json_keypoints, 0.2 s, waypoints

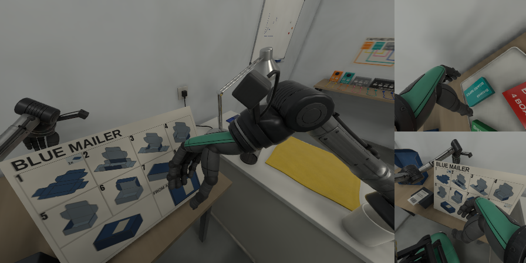R 340 -3 975, -45 38 -80, 76 64 -12, 40, tips 15 19 124, 21 75 125, 4 74 125, -12 75 122, -28 77 109. L 610 494 837, -20 17 -96, -65 -76 0, 91, tips 15 6 125, 21 -100 126, 4 -99 126, -13 -100 122, -28 -100 105. Base. Camera 205 -8 1204, 81 -9 -58, -9 -100 2
{"right": {"points": [394.8, -49.2, 1071.1, 317.5, -22.4, 978.3, 363.0, 16.2, 971.0], "thumb": [15.2, 19.3, 124.1], "index": [21.1, 74.6, 125.4], "middle": [4.4, 74.2, 125.1], "ring": [-12.4, 75.2, 121.8], "little": [-27.7, 77.0, 109.3]}, "left": {"points": [634.7, 473.3, 952.7, 574.3, 452.0, 837.1, 646.3, 536.0, 837.0], "thumb": [14.6, 6.1, 124.6], "index": [21.0, -99.8, 125.7], "middle": [3.7, -99.3, 125.6], "ring": [-12.5, -100.0, 121.6], "little": [-28.3, -100.1, 104.6]}, "base": [0.0, 0.0, 0.000]}

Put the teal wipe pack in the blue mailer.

{"right": {"points": [394.3, -49.8, 1071.3, 318.1, -22.6, 977.7, 364.1, 15.6, 970.7], "thumb": [15.3, 19.0, 124.1], "middle": [4.4, 74.3, 125.1], "ring": [-12.4, 75.0, 121.8], "little": [-27.7, 77.6, 109.2]}, "left": {"points": [634.7, 473.3, 922.7, 577.3, 455.6, 807.1, 643.3, 532.4, 806.9], "thumb": [14.6, -0.9, 124.6], "index": [21.0, -92.8, 125.7], "middle": [3.7, -92.3, 125.6], "ring": [-12.5, -92.0, 121.6], "little": [-27.3, -96.1, 106.6]}, "base": [0.2, -0.2, 0.000]}
